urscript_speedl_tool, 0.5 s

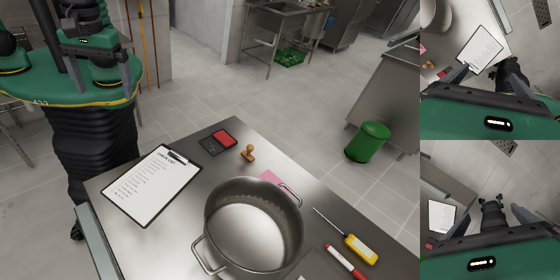R -629 315 427, 0 100 0, -100 0 10, 110. L -242 313 491, 0 100 0, -100 0 10, 110. Base. Camera 701, 5 69 72, 100 -7 0

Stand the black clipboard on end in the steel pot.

speedl(in_tool([0.000, -0.002, 0.000, 0.00, 0.00, 0.00]), a=5) # right
rq_move(0) # right
speedl(in_tool([0.000, -0.002, 0.000, 0.00, 0.00, 0.00]), a=5) # left
rq_move(0) # left
set_base([0.000, 0.000, 0.002])
